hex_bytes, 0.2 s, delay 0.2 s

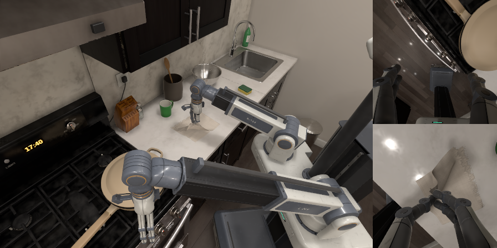R 69 832 892, -1 100 4, -33 -4 94, 0, tips 0 -7 146, 12 4 147, -12 4 148. L -103 647 268, 0 100 0, -11 0 99, 126, tips 0 75 145, 12 -74 147, -12 -74 147. Camera 952, 2 69 72, 100 -2 0

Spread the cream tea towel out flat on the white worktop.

7508607BB8037EF949FFF80080080080080080080080080079192A81E8007FE93D26D8007A380380085E80380085E803
